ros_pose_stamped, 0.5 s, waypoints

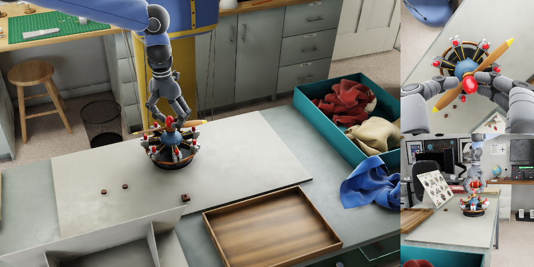R 692 -220 156, 6 5 -100, 79 61 8, 32, tips 0 -28 159, 15 22 159, -15 31 161. Base. Camera 1808 -508 1014, -74 26 -62, 35 94 -1
pose: {position: {x: 0.6925, y: -0.2203, z: 0.1561}, orientation: {x: 0.443, y: 0.896, z: 0.036, w: 0.017}}
gripper: {position: 0.0316}
thumb: {thumb_x: 0.0000, thumb_y: -0.0276, thumb_z: 0.1587}
index: {index_x: 0.0152, index_y: 0.0223, index_z: 0.1590}
middle: {middle_x: -0.0152, middle_y: 0.0307, middle_z: 0.1615}
base: {forward: 0.0000, left: 0.0000, turn_left: 0.000}

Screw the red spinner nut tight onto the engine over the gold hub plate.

pose: {position: {x: 0.6940, y: -0.2207, z: 0.1704}, orientation: {x: 0.442, y: 0.896, z: 0.036, w: 0.016}}
gripper: {position: 0.0460}
thumb: {thumb_x: 0.0000, thumb_y: -0.0344, thumb_z: 0.1586}
index: {index_x: 0.0152, index_y: 0.0331, index_z: 0.1599}
middle: {middle_x: -0.0152, middle_y: 0.0335, middle_z: 0.1601}
